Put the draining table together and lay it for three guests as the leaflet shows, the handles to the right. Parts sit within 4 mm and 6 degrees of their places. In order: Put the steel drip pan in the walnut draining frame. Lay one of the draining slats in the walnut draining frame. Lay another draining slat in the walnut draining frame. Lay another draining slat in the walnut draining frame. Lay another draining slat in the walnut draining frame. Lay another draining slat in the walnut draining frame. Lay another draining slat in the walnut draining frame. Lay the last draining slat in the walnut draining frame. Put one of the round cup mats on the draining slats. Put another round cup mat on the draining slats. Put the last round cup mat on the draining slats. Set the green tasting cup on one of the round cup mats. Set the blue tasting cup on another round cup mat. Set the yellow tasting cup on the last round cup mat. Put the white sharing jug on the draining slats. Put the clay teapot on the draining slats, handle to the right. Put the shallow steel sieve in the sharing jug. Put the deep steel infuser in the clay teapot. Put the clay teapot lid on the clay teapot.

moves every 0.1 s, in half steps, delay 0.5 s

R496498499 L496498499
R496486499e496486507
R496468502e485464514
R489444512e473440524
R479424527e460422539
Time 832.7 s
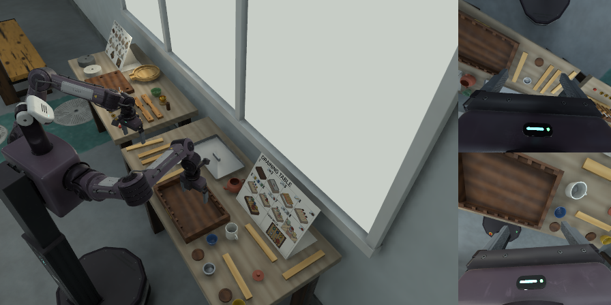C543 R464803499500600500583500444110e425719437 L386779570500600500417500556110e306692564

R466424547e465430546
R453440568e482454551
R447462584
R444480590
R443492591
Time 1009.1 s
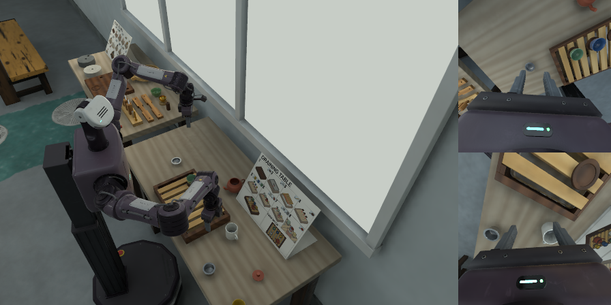C543 R485830479500600501543499590076e456734416 L448785606500600500502500400037e375709618

R537506389499506499500
R534510389499506499500
R536512390499506499500
R534518389499508499500
R535524394499506499500e512522505
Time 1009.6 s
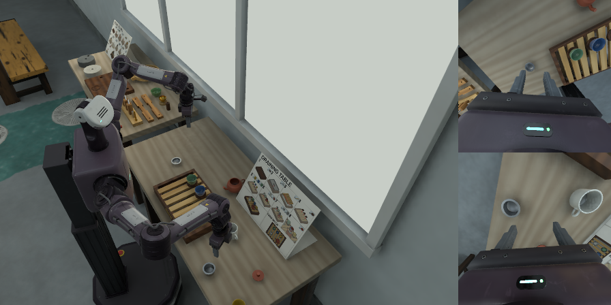C543 R495831448500600501548500588076e444738399 L448785605500600500502500400037e375709618

R530532406500504500500e518524510
R525536423499504499500e521524513
R517532451499504499500e519522514
R507530474
R502520491
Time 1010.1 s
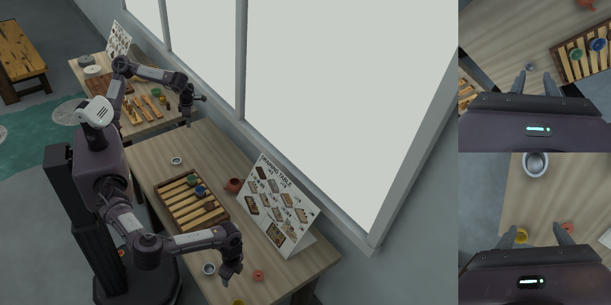C543 R505834420500600501553499585076e439743394 L448785605500600500502500400037e375709618

R499510499
hold
R497500500
hold
hold
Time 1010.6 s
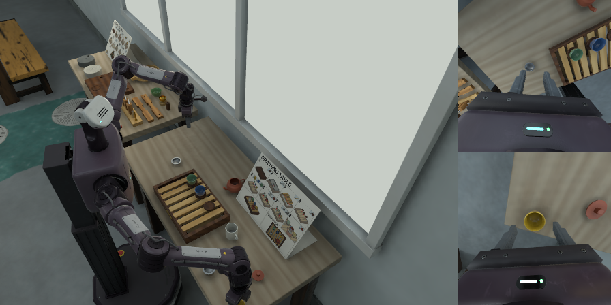C543 R512845398500600501556500583076e443749396 L448785605500600500502500400037e375709618

hold
hold
R497496503
R496496504
R495496506
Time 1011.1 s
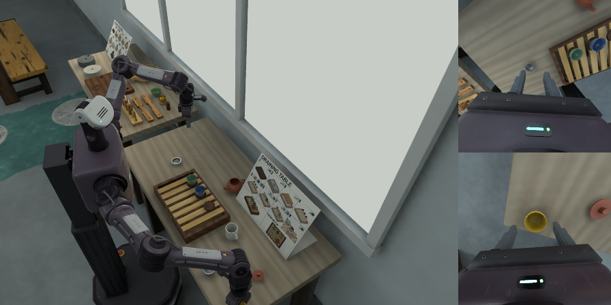C543 R513846398500600500556500583076e443749396 L448785605500600500502500400037e375709618

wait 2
R499512501
R500526503
R500534503
R499534501e512524511
R497528500e509522508
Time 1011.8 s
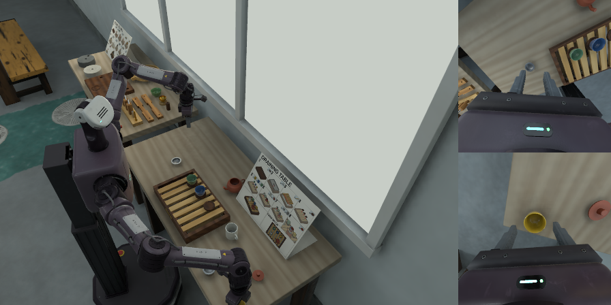C543 R512846398500600500556500583076e443749396 L448785605500600500502500400037e375709618

R494518500e509510505
R497506503
R499502501
hold
hold
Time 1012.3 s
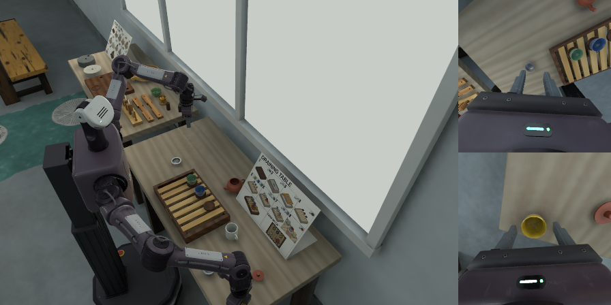C543 R513853399500600500556500583076e445753398 L449785605500600500502500400037e375709618

R496496502500500500472
hold
hold
R499498501
hold
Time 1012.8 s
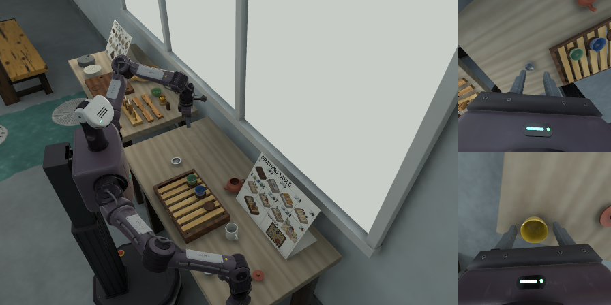C543 R513856399500600500556500583076e445754398 L448785605500600500502500400037e375709618

hold
hold
R497498500500500500495
hold
hold
hold
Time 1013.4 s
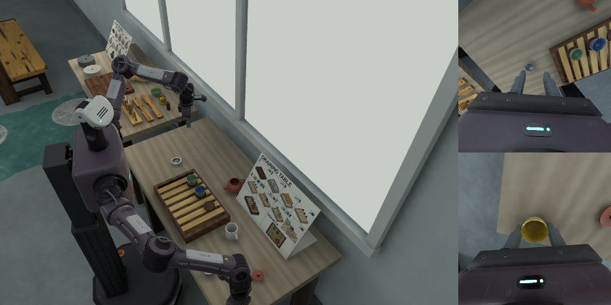C543 R513856399500600501556500583052e445754398 L448785605500600500502500400037e375709618

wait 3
R496476504
R494452513
R488432535
R479422559
R472428582
R469444598
R467462607
R467472610500500500500e516488515
R464480613e524484521
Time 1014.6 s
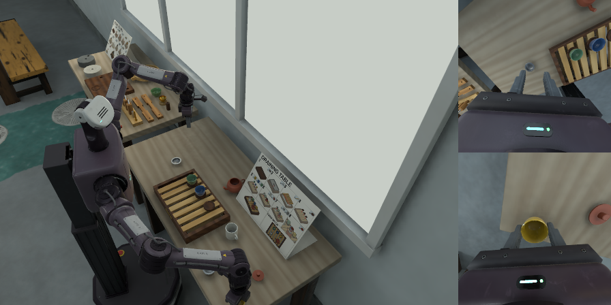C543 R512848402500600501556499583052e442751395 L449785605500600500502500400037e375709618

R464484615e532476531
R464490613e536476537
R464492613e543480548
R463496614e544474555
R464498613e545474561
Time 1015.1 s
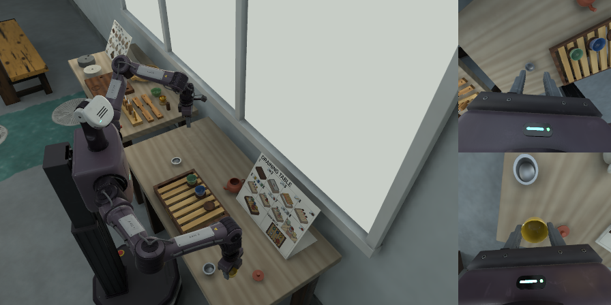C543 R504834428500600500556500583052e441748394 L448785605500600500502500400037e375709618

R464498613
R464498613
R464500613e543490584
R464500613e538478595
R466500611e533484599
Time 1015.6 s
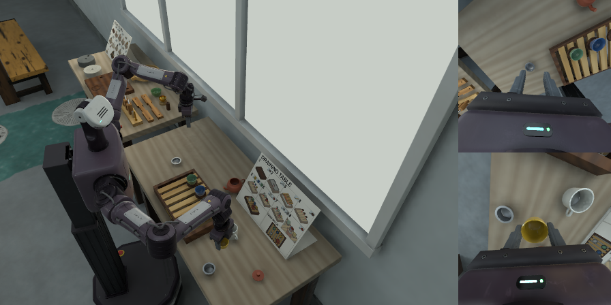C543 R494832460500600500556500583052e450741405 L448785606500600500502500400037e375709618

R465502608e527498596
R469504598
R474504584
R478504561
R487504539
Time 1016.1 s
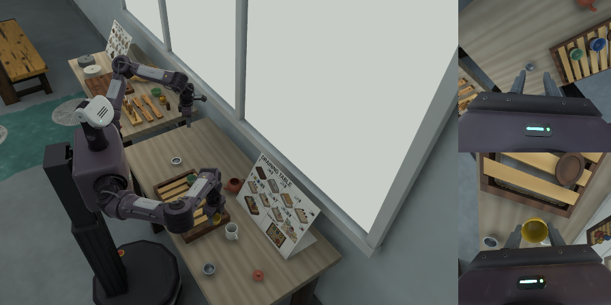C543 R485832491500600500556500583052e462737426 L448785606500600500502500400037e375709618

R493504520
R495504509
R497502503
hold
hold
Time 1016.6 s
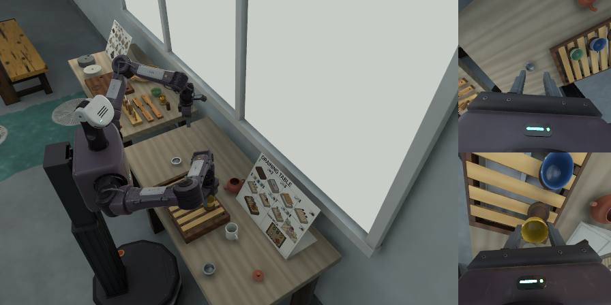C543 R478833515500600500556500583052e466737448 L448785606500600500502500400037e375709618

hold
hold
hold
R500498494
R500500494
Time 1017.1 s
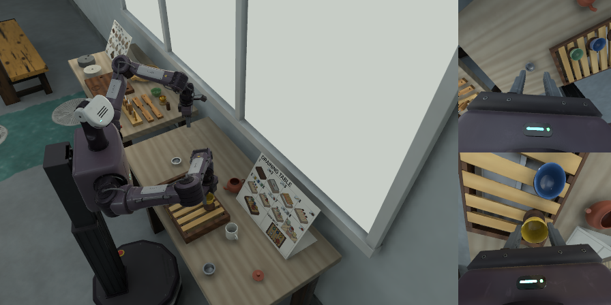C543 R476834520500600500556500583052e467738451 L448785606500600500502500400037e375709618

R500500494
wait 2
R497508497
R497518497
R497522497
R499518499
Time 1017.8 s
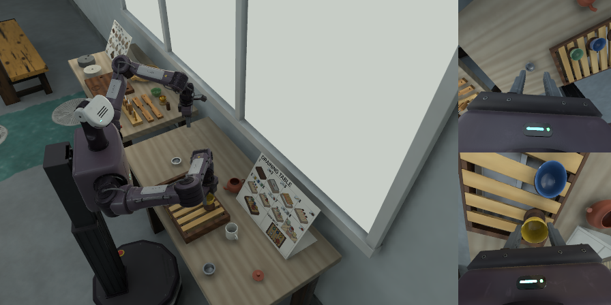C543 R477835519500600500556500583052e467738451 L448785606500600500502500400037e375709618

R499512499
R498508496
hold
hold
R499498499
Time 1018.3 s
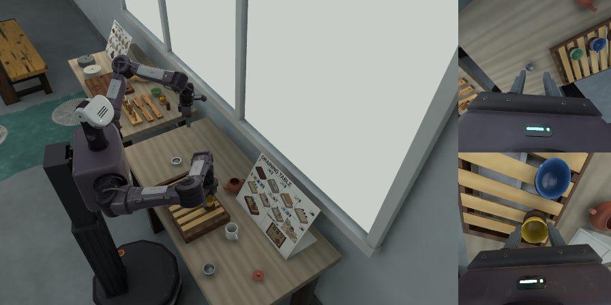C543 R476838519500600500556500583052e467740451 L448785606500600500502500400037e375709618

hold
hold
hold
R499504499
R499508499500500500516
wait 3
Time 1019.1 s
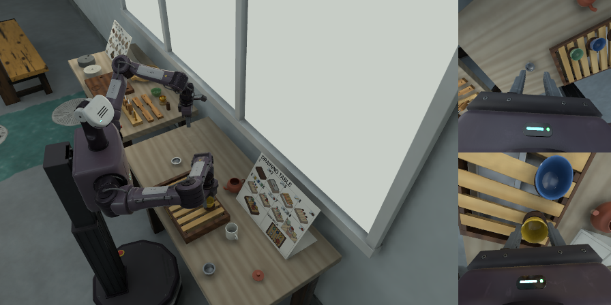C543 R476840519500600500556500583052e467742452 L448785606500600500502500400037e375709618

hold
hold
hold
hold
R504482493500502500500
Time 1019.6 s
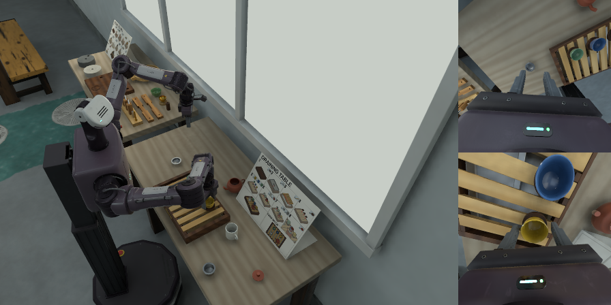C543 R476841519500600500556500583068e467742452 L448785606500600500502500400037e375709618

R509466484500504500500
R526460464500512500500e494474471
R545462443500520500512
R558472426500524500500
R565486418500526500500
R567498415500528500500
R566506420500526500500
R555514431500522500500
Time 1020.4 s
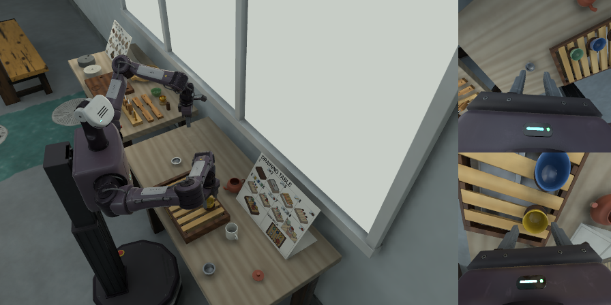C543 R480835516500600500560500580068e467739448 L448785606500600500502500400037e375709618

R541520448500518500500e498506487
R525522466499512499500e501508499
R513518479499506499500
R504516490
R501512496500502500500
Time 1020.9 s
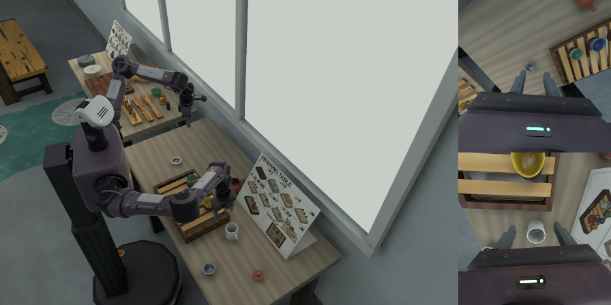C543 R498833495500600500578500563080e464739433 L448785606500600500502500400037e375709618

hold
hold
hold
hold
hold
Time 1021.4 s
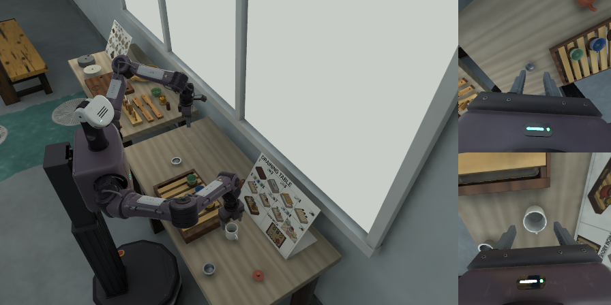C543 R505838486500600500584500555080e464741430 L448785606500600500502500400037e375709618

R497498500
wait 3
R497516500
R497534500
R499544499
R499546499501500499500
R499544499
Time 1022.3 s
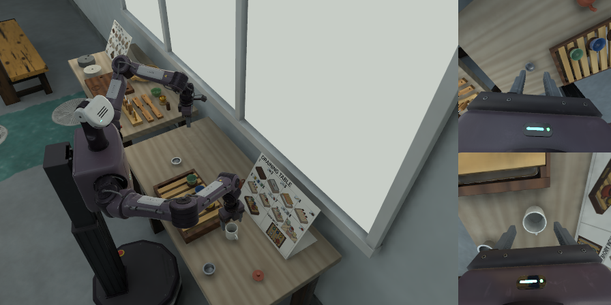C543 R505839486500600500584501554080e464741431 L448785606500600500502500400037e375709618

R499538499
R497528500
R497518500
R499508499
R499504499
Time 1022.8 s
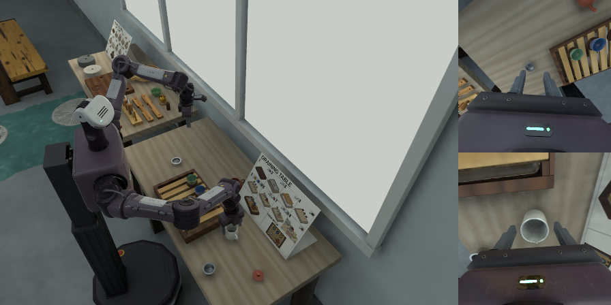C543 R505848486500600500584500554080e465746432 L448785606500600500502500400037e375709618

hold
hold
R499498499500500500470
hold
hold
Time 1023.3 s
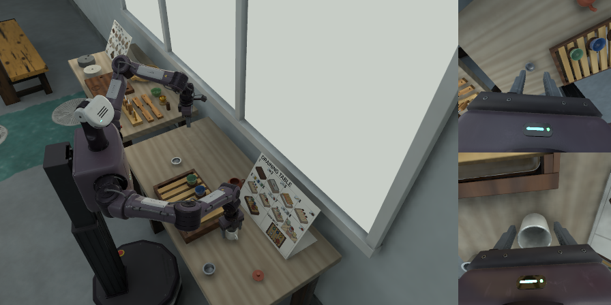C543 R505855486500600500584500554080e466750433 L448785606500600500502500400037e375709618

hold
hold
hold
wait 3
R499498499500500500493
hold
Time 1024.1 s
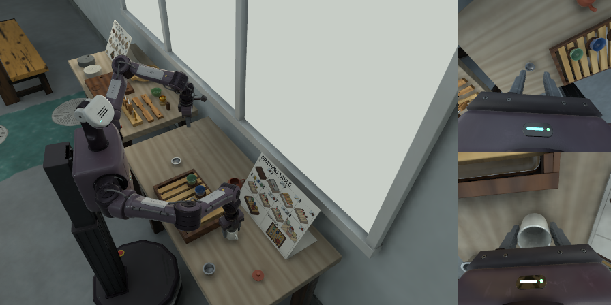C543 R505855486500600500584500554057e466750434 L448785606500600500502500400037e375709618

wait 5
R496476499
R492450503e497470495
R480422514
R462404525
R443408537
R428424551e497462513
R416444562e499454531
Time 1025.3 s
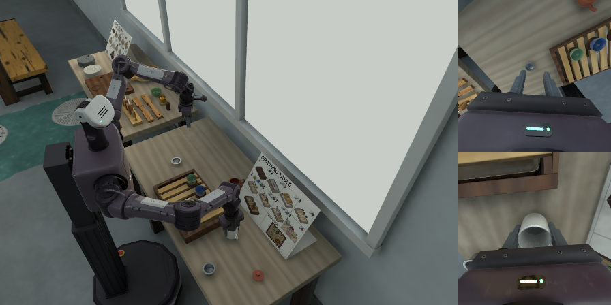C543 R505852486500600500584500554056e466749433 L448785606500600500502500400037e375709618

R406460567e502464540
R404474570500502500500e504476546
R402484571e502472561
R401492570e504480565
R402496568e504494571
